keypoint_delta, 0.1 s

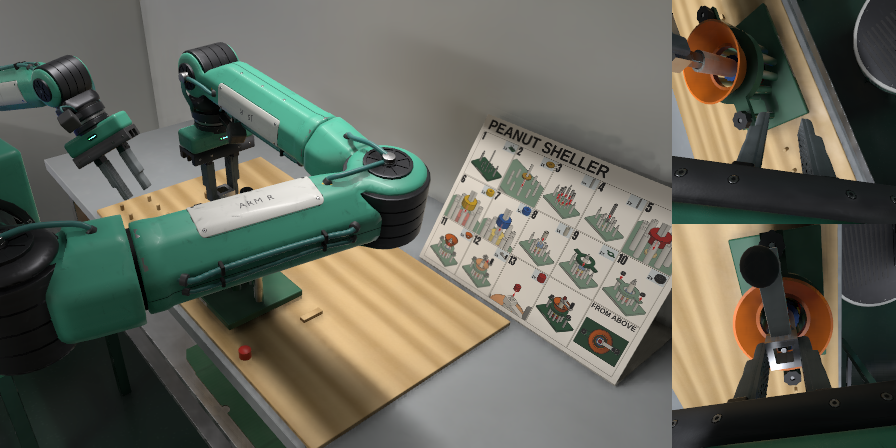R -185 526 912, 0 100 0, -76 0 -65, 29. L -346 545 955, 50 83 -23, -86 50 -6, 30. Camera 723, 1 54 84, 100 -1 0

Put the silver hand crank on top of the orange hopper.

R500502500478500480522499518 L500500500500500500500500500
